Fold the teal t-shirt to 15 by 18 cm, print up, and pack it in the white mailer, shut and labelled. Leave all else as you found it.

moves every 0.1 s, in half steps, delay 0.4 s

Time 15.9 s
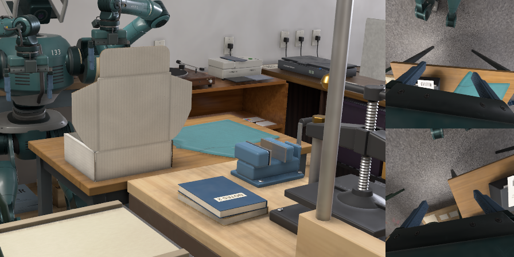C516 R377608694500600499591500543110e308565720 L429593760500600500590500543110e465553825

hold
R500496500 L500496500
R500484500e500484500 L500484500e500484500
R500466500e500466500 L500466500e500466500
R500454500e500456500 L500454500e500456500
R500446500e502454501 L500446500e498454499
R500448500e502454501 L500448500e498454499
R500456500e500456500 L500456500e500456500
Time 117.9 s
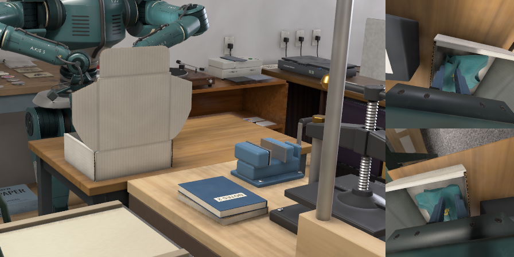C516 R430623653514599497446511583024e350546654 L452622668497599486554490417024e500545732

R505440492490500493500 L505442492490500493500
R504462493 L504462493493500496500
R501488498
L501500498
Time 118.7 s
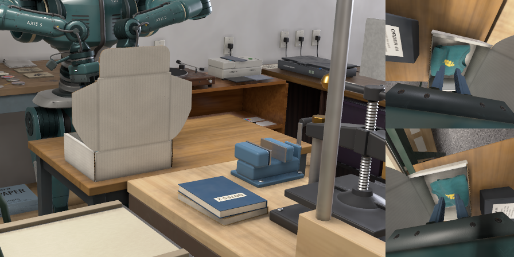C516 R431604651519598489446520582024e347539656 L454604666502597478554480418024e502536734

R532560461 L535560461
R529556466498500499497 L530556465498500499496
R520550477 L522552476
R513548484 L515548484498500499500
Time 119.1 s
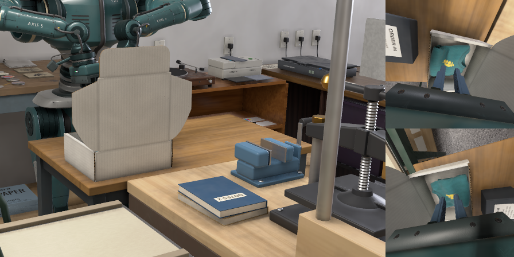C516 R433608649519597488446520582017e351541655 L456607664502598478554480418017e501539733

R507544490498500499500 L508544491
R502542497 L502542497
R500538500 L499538502498500499500
R500536500 L499536502
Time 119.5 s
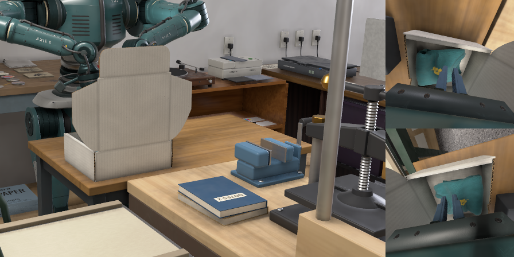C516 R439620642520597488446521582013e357546654 L461619657503597477554479418013e499547731

R500534500e507510500 L500534500e492514495
R500528500 L500530500
R500516500 L500516500
hold
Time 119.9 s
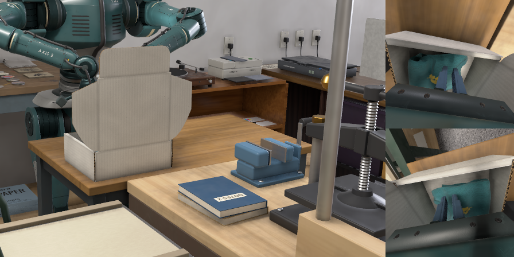C516 R439628642520597487446522582013e358550653 L462628657504597476553478418013e498552730

hold
R500500500
R500502500
R500508500 L500506500
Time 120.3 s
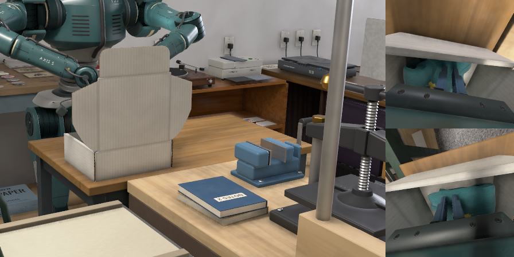C516 R439633642520597487446522582013e359551653 L462633656504597476554478418013e497553730

R500512500 L500512500
L499510502
R500502500 L500504500
hold
hold
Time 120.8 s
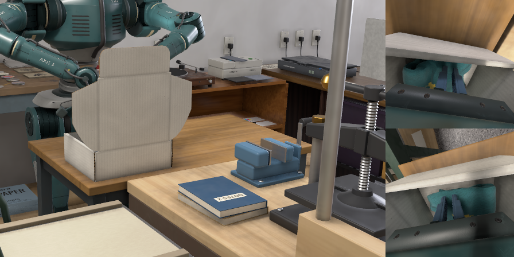C516 R439635642520597487446522582013e360552653 L462634656504597476554478419013e497554730

hold
R500504500
R500508500
hold
hold
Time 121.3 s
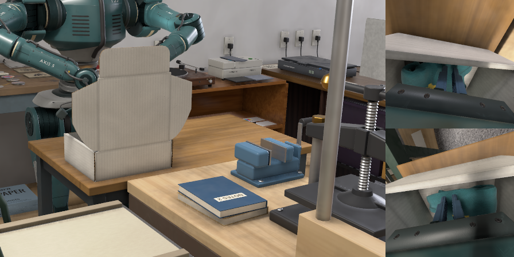C516 R439635642520597487446522582013e360552653 L462634656504597476554478419013e497555730

hold
R500504500
R500506500
hold
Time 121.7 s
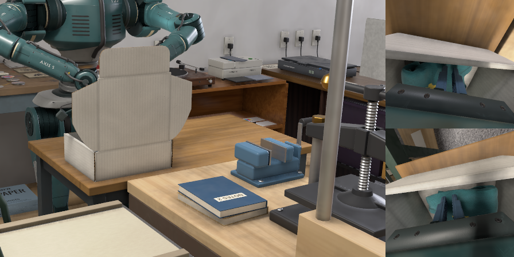C516 R439636642520597487446522582013e360553653 L462634656504597476554478418013e497555730

hold
hold
R500504500 L500506500
R500506500 L500512500
L499510502
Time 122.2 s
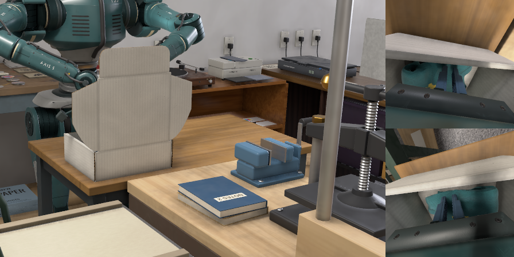C516 R439637642520597487446522582013e360553654 L462634656504597476554478418013e497555730

hold
L500502500
hold
hold
R500504500 L500504500
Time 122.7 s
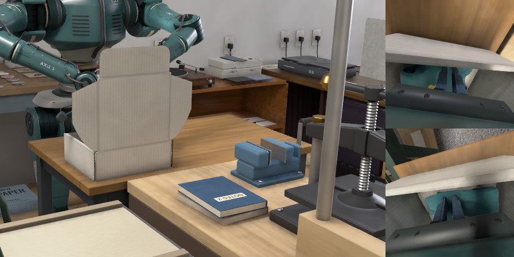C516 R439637642520597487446522582013e360554654 L462636657504597476554478418012e496556730

R500506500 L500506500
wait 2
R501504496 L502504497
R502504494 L504504493
R503504492 L505504489
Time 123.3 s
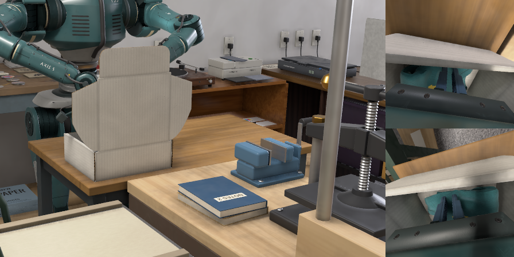C516 R439638642520597487446522582013e360554654 L462636657504597476554478419012e496556730

R504504491 L507504485
R505504489 L510504485
R505504489 L510504485
R505504489 L510504485
R502504489 L508504484
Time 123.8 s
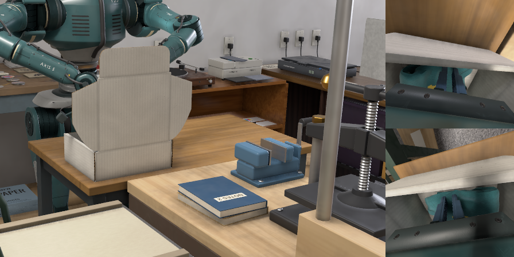C516 R440638641520597488446522582014e361554654 L462636655503597476554478418013e495557729

R501504491 L507504485
R503504492 L508504488
hold
R501504496
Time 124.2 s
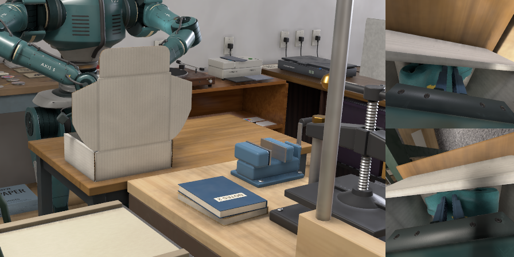C516 R440638639520597488446521582014e361554654 L464636652503597476554478418013e493558729

hold
hold
R499490497 L501490498
R499476497 L501476498
